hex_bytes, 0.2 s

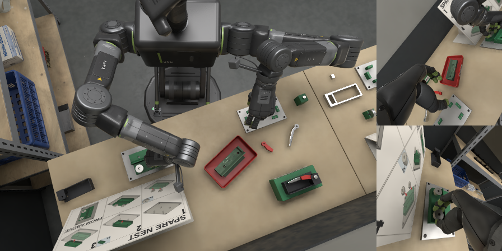R -108 959 88, 0 100 0, -100 0 6, 16, tips 7 31 123, 27 59 124, 6 65 125, -10 43 56, -22 42 51. L 206 818 240, 0 100 0, 9 0 100, 52, tips 15 -13 124, 23 -80 125, 6 -81 125, -10 -41 66, -21 -39 59. Base. Camera 1009, 0 97 23, 100 0 0

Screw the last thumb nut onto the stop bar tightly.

7FD7F8800800800800FD27DA79388F80983F82780084782B800800800800800800800800800800800800767800800800800800800800800800800800800800800800800800800
